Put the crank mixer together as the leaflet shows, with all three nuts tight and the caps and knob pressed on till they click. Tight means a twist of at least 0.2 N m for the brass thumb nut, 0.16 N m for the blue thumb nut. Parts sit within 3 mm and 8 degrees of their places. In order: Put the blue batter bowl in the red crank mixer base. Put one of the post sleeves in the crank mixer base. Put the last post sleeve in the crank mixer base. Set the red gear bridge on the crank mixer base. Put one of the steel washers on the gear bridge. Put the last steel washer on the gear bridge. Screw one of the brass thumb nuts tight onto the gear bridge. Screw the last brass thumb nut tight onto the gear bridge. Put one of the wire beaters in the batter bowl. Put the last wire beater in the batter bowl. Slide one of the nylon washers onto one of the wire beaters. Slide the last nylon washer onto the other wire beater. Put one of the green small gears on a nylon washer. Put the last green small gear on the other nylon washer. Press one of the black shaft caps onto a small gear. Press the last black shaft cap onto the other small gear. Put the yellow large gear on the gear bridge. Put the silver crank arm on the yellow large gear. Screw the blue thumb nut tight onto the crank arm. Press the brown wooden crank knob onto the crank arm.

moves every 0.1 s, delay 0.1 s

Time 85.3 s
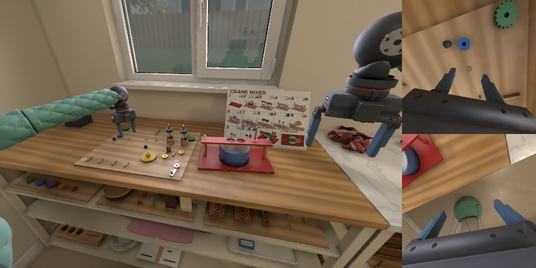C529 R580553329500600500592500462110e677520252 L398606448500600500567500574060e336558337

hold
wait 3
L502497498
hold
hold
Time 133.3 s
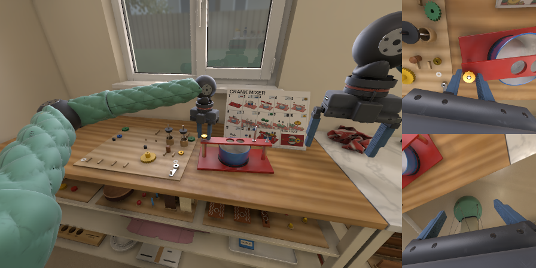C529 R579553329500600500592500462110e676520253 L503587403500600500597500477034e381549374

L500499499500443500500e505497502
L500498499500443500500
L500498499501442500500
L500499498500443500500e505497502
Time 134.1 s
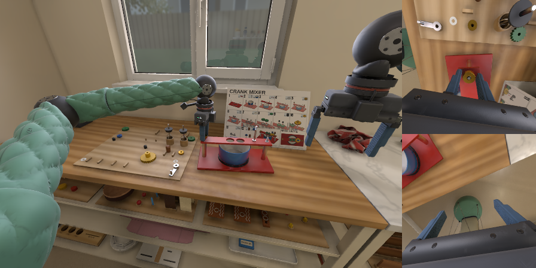C529 R579553329500600500592500462110e676520253 L503588403500600500516500599034e381546374

L500498499501442500500e505496502
L500499498500443500500
L500498498500443500500e505497502
L500498499500442500500
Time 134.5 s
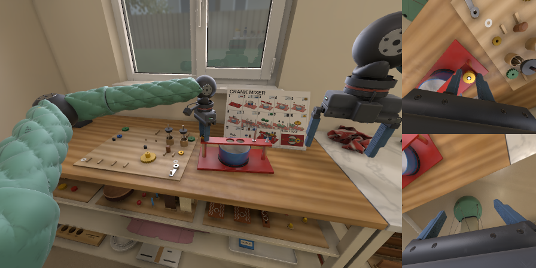C529 R579553329500600500592500462110e676520253 L503588403500600500439500579034e381544374

L501498499501442500500e505496502
L500499499501442499500
L500498499500442499500e503496501
L500499499500442500500
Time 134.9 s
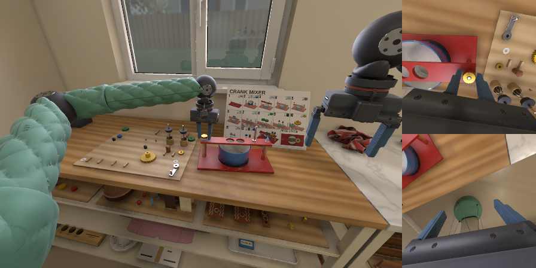C529 R579553329500600500592500462110e676520253 L503588403500600500400500508034e380542373

L500498499500443500500
L500499499500443500500e503496501
L500498499500441500500
L500498498500443500500
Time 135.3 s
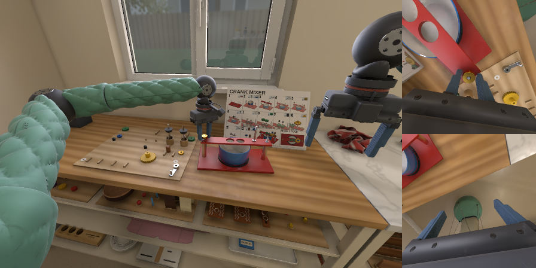C529 R579553329500600500592500462110e676520253 L503587403500600500427500432034e381539373

L500499498500455500500
L500499499500476500500
Le504498502
hold
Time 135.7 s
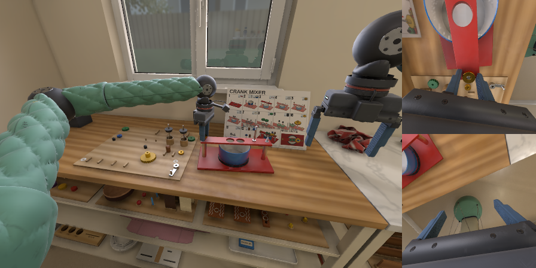C529 R579553329500600500592500462110e676520253 L503588403500600500460499408034e381539373

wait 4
L500499499
hold
hold
hold
L500499499501500500481
hold
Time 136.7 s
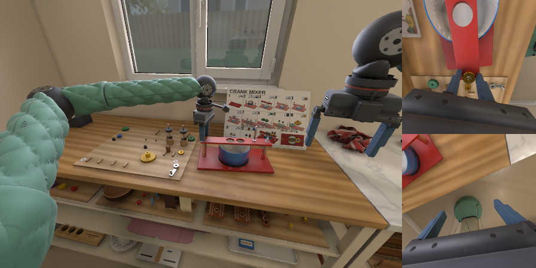C529 R579553329500600500592500462110e676520253 L503588403500600500459500409034e381538373

hold
hold
hold
hold
L500498498500512500500
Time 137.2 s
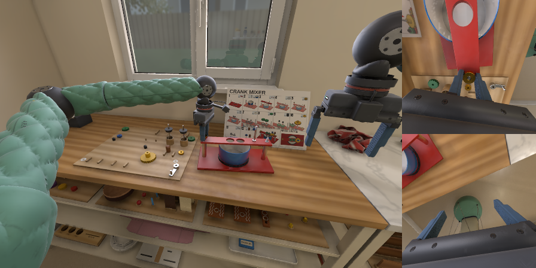C529 R579553329500600500592500462110e676520253 L503588403500600500459500409026e380539373

L500498498500534500500
L500498498500551500500e504506503
L500498498499557500500
L500498498499557500500
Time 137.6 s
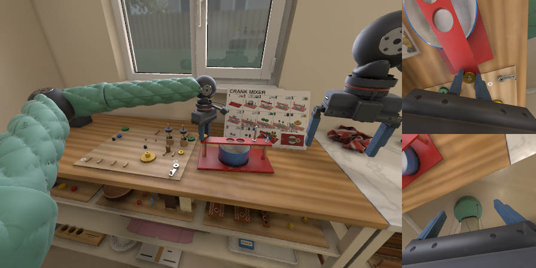C529 R579553329500600500592500462110e676520252 L503588403500600501420500440026e380540373

L500498498500558500500e506507504
L500498498500558500500
L500498498500558500500e505503503
L500498498500558501500
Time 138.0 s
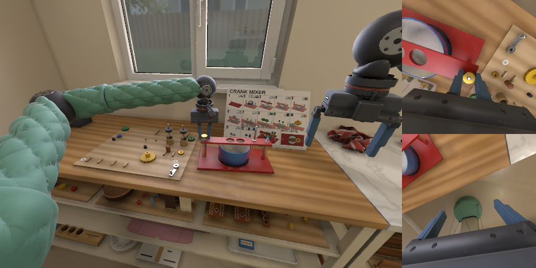C529 R579553329500600500592500462110e676520252 L503588403500600500402500518026e380542373

L500498498500557501500
L500498498500558500500e506508504
L500498498500558500500
L500497498500558500500e504506503
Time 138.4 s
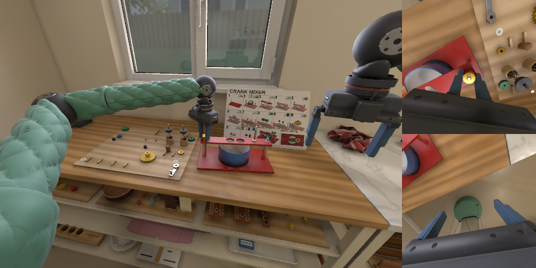C529 R579553329500600500592500462110e676520252 L503588403500600500446500584026e380544373

L500497499500558501500
L500497499500558501500e504503503
L500497499500558500500
L500497499500557500500
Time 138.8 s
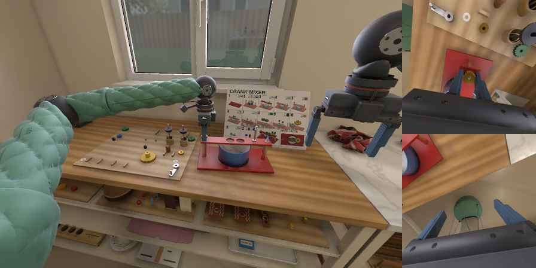C529 R579553329500600500592500462110e676520253 L503588403500600500526500597026e381546374

L500497499500558500500e504507503
L500497499500558500500
L500497499500558500500e505505503
L500497499500558500500
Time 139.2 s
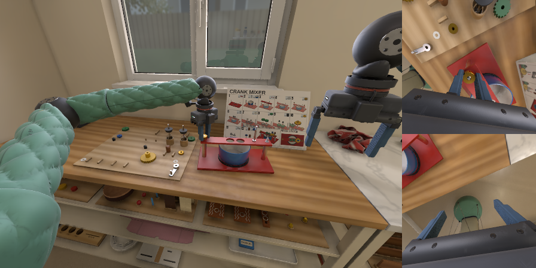C529 R579553329500600500592500462110e676520253 L503588403500600500589500546026e381548374

L500497499500557500500e506502503
L500497499500558500500
L500497499500558500500
L500497499500558500500e505505503
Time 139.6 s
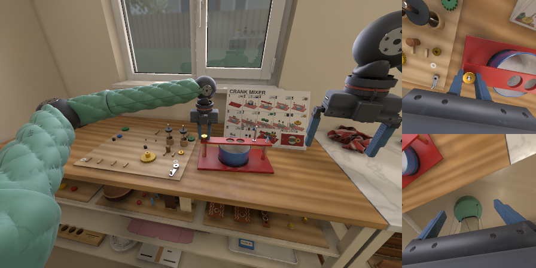C529 R579553329500600500592500462110e676520253 L503588403500600500594500466026e381550374

L500497499500558500500
L500497499500545500500
L500497499500524500500
hold
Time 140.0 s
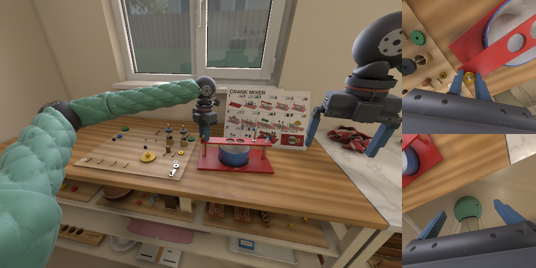C529 R579553329500600500592500462110e676520253 L503588403500600500550500413026e381551374

hold
hold
L500497499500500500514
L500497499500500500508
hold
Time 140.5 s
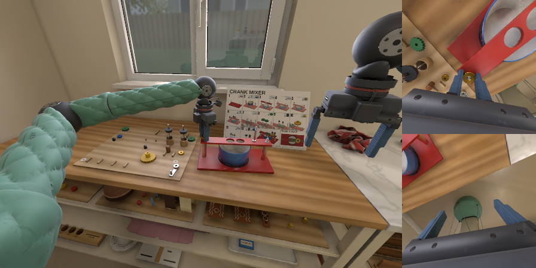C529 R579553329500600500592500462110e676520253 L503588403500600500548500412034e381551375

hold
L500499498500487500500
L500499499500466500500e505497502
L500499499500449500500
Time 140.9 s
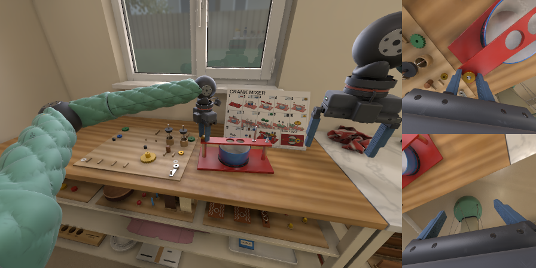C529 R579553329500600500592500462110e676520253 L503588403500600500565500424034e381550375

L500498499501443500500
L500499498500442500500e505497502
L500498499500443500500
L500498499500442500500
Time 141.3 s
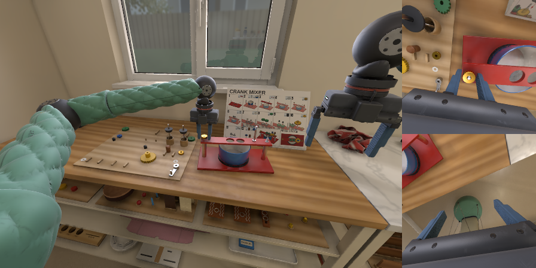C529 R579553329500600500592500462110e676520253 L503588403500600500600500496034e381548374

L500498499500442500500e504499502
L500498499500443500500
L500498499500441500500e505496502
L500499498500442500500
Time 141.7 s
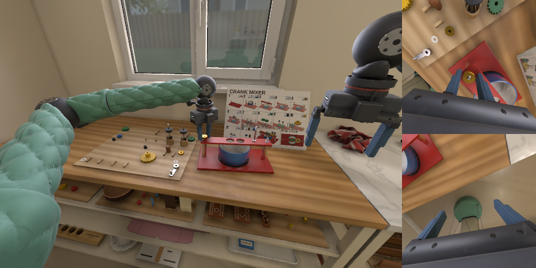C529 R579553329500600500592500462110e676520253 L503588403500600500571500570034e381547374

L500498499500442500500
L500498499500442500500e505497502
L500499499500442500500
L500498498500442500500
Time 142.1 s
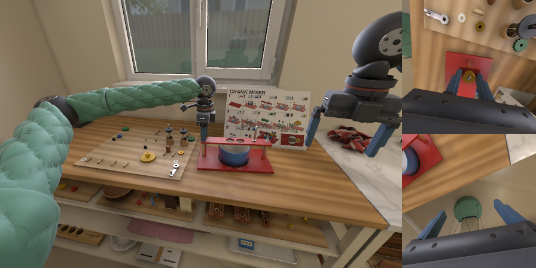C529 R579553329500600500592500462110e676520253 L503588403500600500495500600034e381545374

L500498499500443500500e505496502
L500498499500443500500
L500498499500443500500
L500499499500442500500e505497502
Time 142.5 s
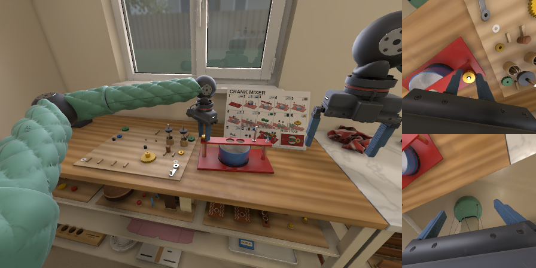C529 R579553329500600500592500462110e676520253 L503588403500600500424500565034e381544374

L500499499500441500500
L500498499501443500500
L500498498500443500500e505497502
L500498499500443500500
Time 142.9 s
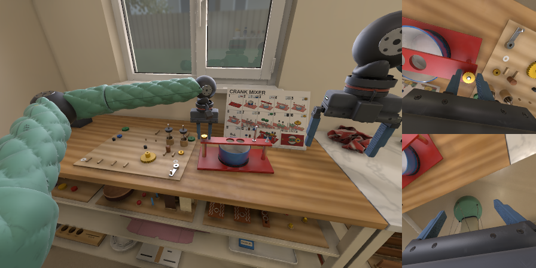C529 R579553329500600500592500462110e676520253 L503588403500600500401500489034e381542373

L500498499500441500500e505496502
L500499499500442500500
L501498499501442500500e503494501
L500499499501456500500
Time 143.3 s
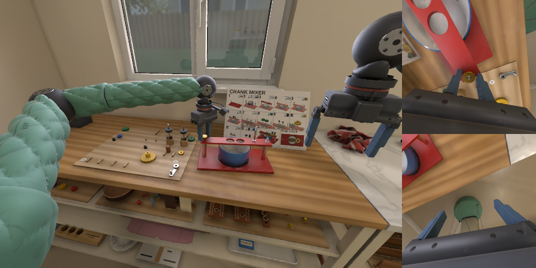C529 R579553329500600500592500462110e676520253 L503588403500600500441500419034e381540373

L500498498500476500500
hold
hold
hold
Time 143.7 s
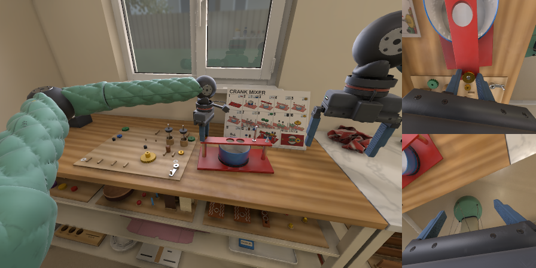C529 R579553329500600500592500462110e676520253 L503588403500600500459500409034e381539373

L500498499501500500481
hold
hold
hold
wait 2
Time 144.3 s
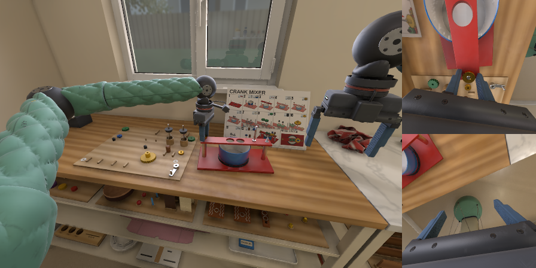C529 R579553329500600500592500462110e676520253 L503588403500600501459500409034e380539373

hold
hold
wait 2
L500499499500512500500
L500499499500534500500
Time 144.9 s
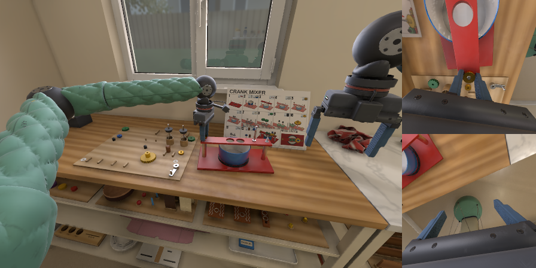C529 R579553329500600500592500462110e676520253 L503588403500600501458500409026e380539373

L500499499500551500500e506507504
L500498499500558500500
L500498499500558500500e504506503
L500498498500558500500
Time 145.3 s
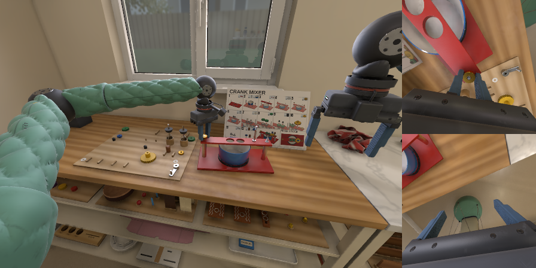C529 R579553329500600500592500462110e676520253 L503588403500600501409500459026e380541373

L500498498500557501500e506506504
L500498498500558501500
L500498498500557501500e506506504
L500498499500557501500
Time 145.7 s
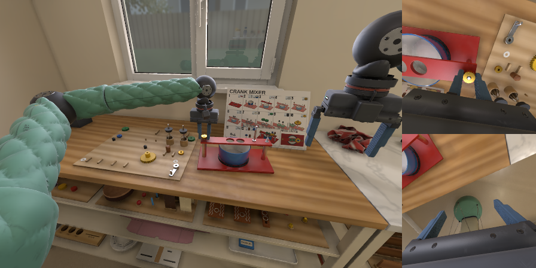C529 R579553329500600500592500462110e676520253 L503588403500600500408500538026e380543373

L500498499500558501500e504504503
L500498499500557501500
L500498499500558500500e505504503
L500498499500558500500
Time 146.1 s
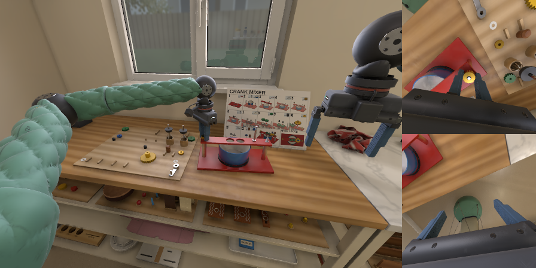C529 R579553329500600500592500462110e676520253 L503588403500600500466500594026e381545374

L500498499500557500500
L500498499500558500500e504506503
L500498499500558500500
L500498499500557500500e505504503
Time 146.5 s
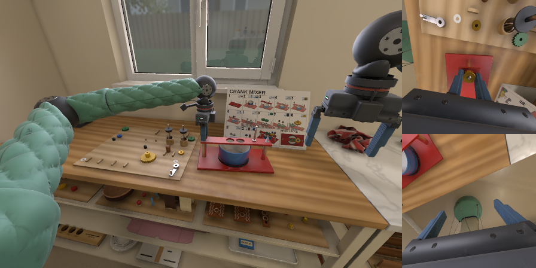C529 R579553329500600500592500462110e676520253 L503588403500600500546500589026e381547374

L500498499500558500500
L500498499500558500500e505504503
L500498499500558500500
L500498499501558500500
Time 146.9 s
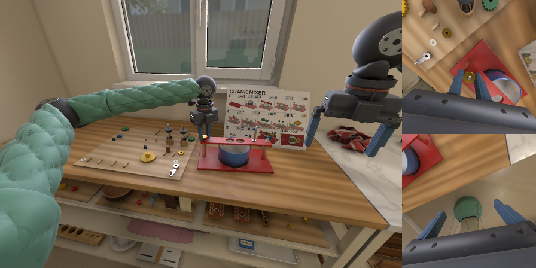C529 R579553329500600500592500462110e676520253 L503588403500600500596500528026e381548374

L500498499501558500500e506504503
L500498499500558500500
L500498499500558500500
L500498499500558500500e505506503
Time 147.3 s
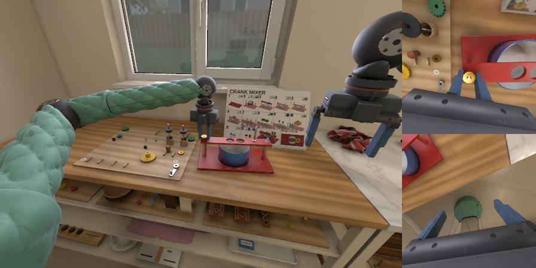C529 R579553329500600500592500462110e676520253 L503588403500600500585500448026e381550374

L500498499500546500500
L500498499500523500500
hold
hold
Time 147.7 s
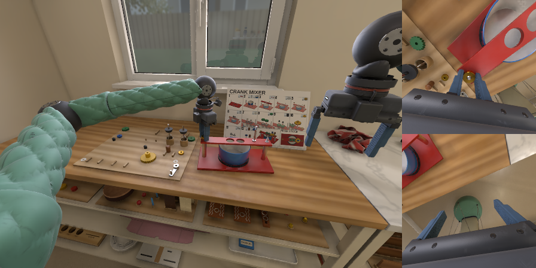C529 R579553329500600500592500462110e676520253 L503588403500600500548500412026e381551375

L500498499500500500515
L500498499500500500508
hold
hold
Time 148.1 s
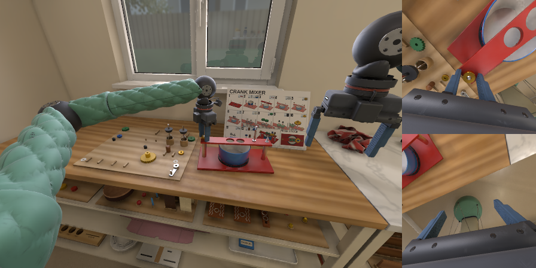C529 R579553329500600500592500462110e676520253 L503588403500600500548500412041e381551375

hold
hold
L500498499500496500500
L500498499500477500500
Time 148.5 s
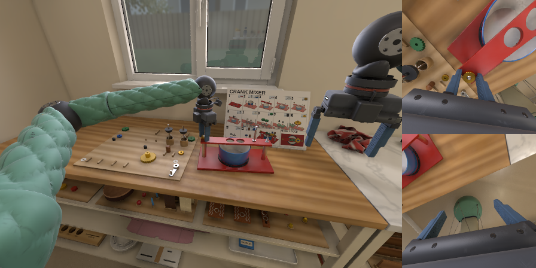C529 R579553329500600500592500462110e676520253 L503588403500600500548500413034e381551375

L500498499501456500500e505497502
L500498498501445500500
L500498498500443500500e505496502
L500499499500442500500
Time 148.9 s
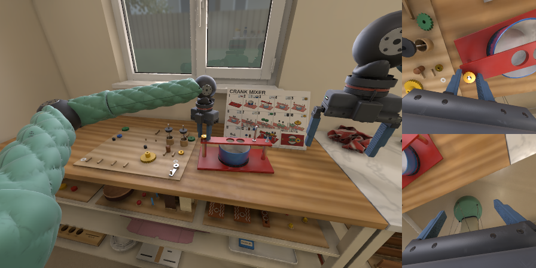C529 R579553329500600500592500462110e676520253 L503587403500600501590500457034e381549374

L500499499500443500500
L500499499500443500500e505497502
L500498499500443500500
L500497499500442500500
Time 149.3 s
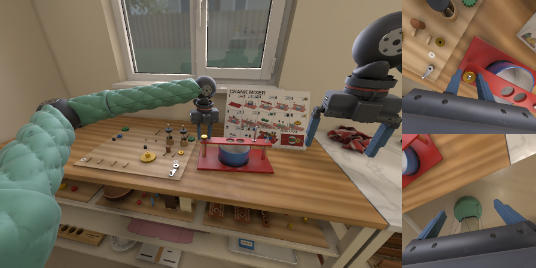C529 R579553329500600500592500462110e676520253 L503588403500600500593500537034e381547374

L500499498500443500500e504499502
L500499499500443500500
L500498499500442500500e505496502
L500498499500441500500
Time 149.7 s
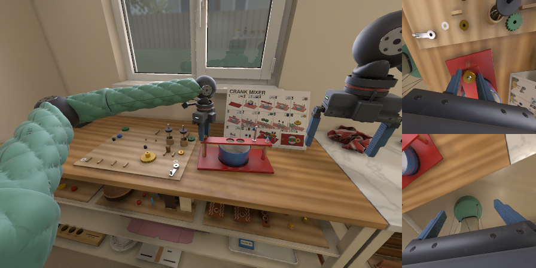C529 R579553329500600500592500462110e676520253 L503588403500600500536500593034e381546374

L500498499501442500500
L500499499501442500500e505497502
L500499499500443500500
L500498498500442499500
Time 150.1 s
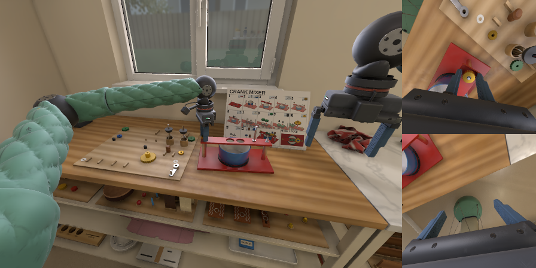C529 R579553329500600500592500462110e676520253 L503588403500600501456499590034e381544374

L500498498500443499500e503497501
L500498499500442500500
L500498499500442500500
L501499499500443500500e504497502
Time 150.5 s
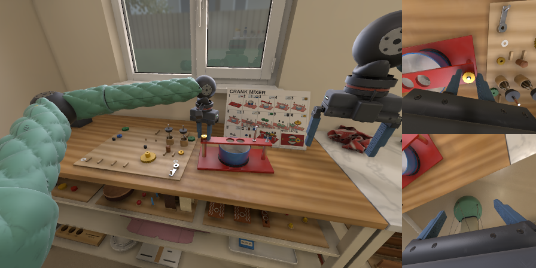C529 R579553329500600500592500462110e676520253 L503587403500600500404500529034e381542373

L500499499500442500500
L500498499500441500500
L500498499500442500500e505497502
L500498499500443500500
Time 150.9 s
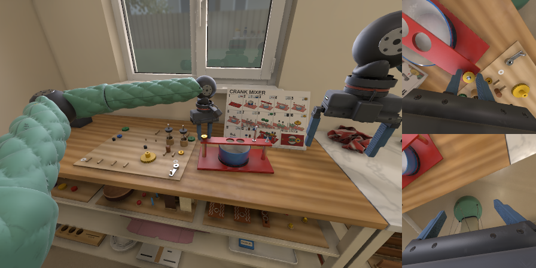C529 R579553329500600500592500462110e676520253 L503588403500600500414500449034e381541373

L500498499501446500500e503495501
L500499498501466500500
L500498499500487500500
hold
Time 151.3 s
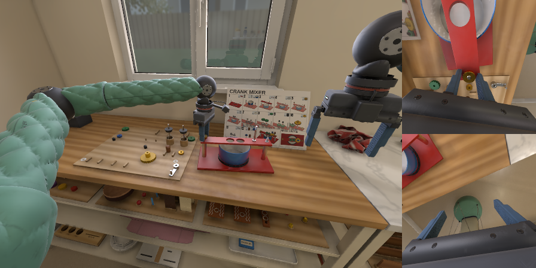C529 R579553329500600500592500462110e676520253 L503588403500600500459500409034e380539373

hold
L500499498500500500481
hold
L500498499
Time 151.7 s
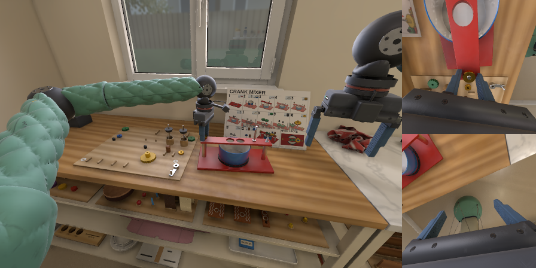C529 R579553329500600500592500462110e676520253 L503588403500600500460500408032e381539373

hold
L500498499501504500500
L500498499500522500500
L500498499500542500500e504505503
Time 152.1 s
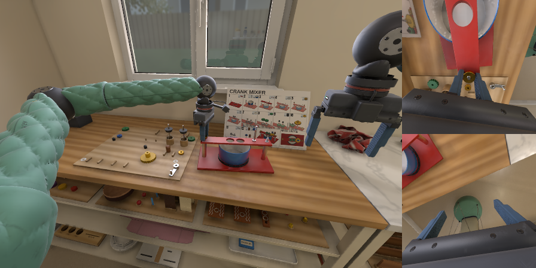C529 R579553329500600500592500462110e676520253 L503588403500600500456500410025e380539373

L500498499500553500500
L500498499500555500500
L500498499500554500500e503506503
L500498499500554500500
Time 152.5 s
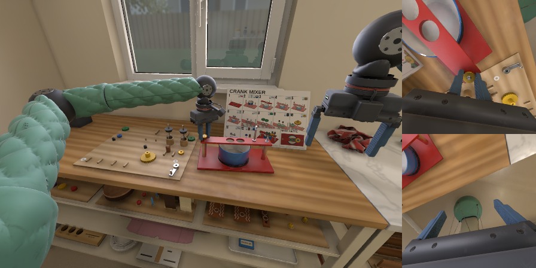C529 R579553329500600500592500462110e676520253 L503588403500600500407500463025e380541373

L500498499500555500500
L500498499500554500500e505504503
L500498499500555500500
L500498499500555500500
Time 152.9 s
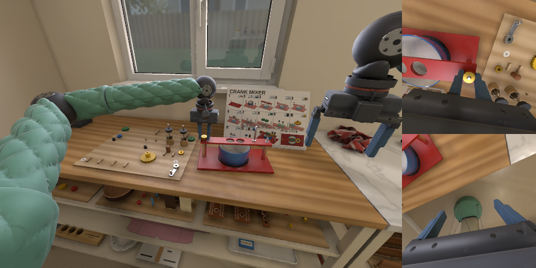C529 R579553329500600500592500462110e676520253 L503588403500600500408500539025e380543373

L500498499500555500500e504506503
L500498499500555500500
L500498499500554500500
L500497499500555501500e504504503
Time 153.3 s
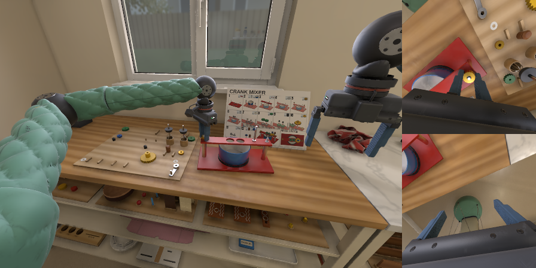C529 R579553329500600500592500462110e676520253 L503588403500600500462500593025e380545374

L500497499500556501500
L500498499500557500500
L500498499500555500500e504506503
L500498499500555500500
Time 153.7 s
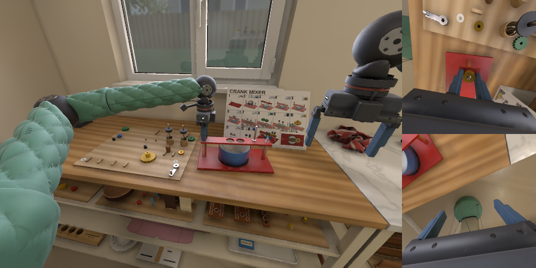C529 R579553329500600500592500462110e676520253 L503588403500600500539500592026e381546374

L500498499500555500500
L500499499500555500500e505506503
L500499499500554500500
L500499498500556500500e505505503
